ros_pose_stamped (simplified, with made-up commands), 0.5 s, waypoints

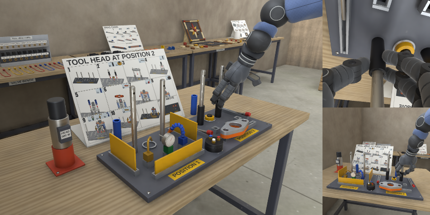R 852 -383 883, 40 16 -90, -35 94 1, 16, tips 0 -20 176, 15 18 178, -15 19 178. Base. Camera 180 291 1213, 80 -48 -36, -51 -86 0
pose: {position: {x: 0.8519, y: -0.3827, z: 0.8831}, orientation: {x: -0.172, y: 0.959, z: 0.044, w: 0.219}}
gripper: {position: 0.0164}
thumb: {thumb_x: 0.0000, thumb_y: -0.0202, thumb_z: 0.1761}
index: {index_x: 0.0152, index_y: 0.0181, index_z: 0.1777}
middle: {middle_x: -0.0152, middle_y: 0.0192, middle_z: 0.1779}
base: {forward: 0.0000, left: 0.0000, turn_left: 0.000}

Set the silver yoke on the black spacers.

pose: {position: {x: 0.8471, y: -0.3837, z: 0.9101}, orientation: {x: -0.186, y: 0.958, z: 0.041, w: 0.215}}
gripper: {position: 0.0549}
thumb: {thumb_x: 0.0000, thumb_y: -0.0423, thumb_z: 0.1762}
index: {index_x: 0.0152, index_y: 0.0415, index_z: 0.1778}
middle: {middle_x: -0.0152, middle_y: 0.0411, middle_z: 0.1780}
